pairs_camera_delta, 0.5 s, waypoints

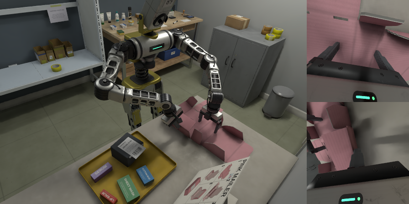R 132 131 1058, 36 64 67, -69 67 -28, 0. L 323 140 1146, -4 78 62, 64 50 -58, 106. Base. Camera 1684, 4 -78 -62

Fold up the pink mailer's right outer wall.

R: position x=-56 y=+14 z=-14 rotation rx=+3.8 ry=+0.2 rz=-0.9 | L: position x=-1 y=+7 z=+6 rotation rx=-0.1 ry=-0.1 rz=+0.0 grip=+1 | base forward=+0 left=+0 turn_left=+0.0
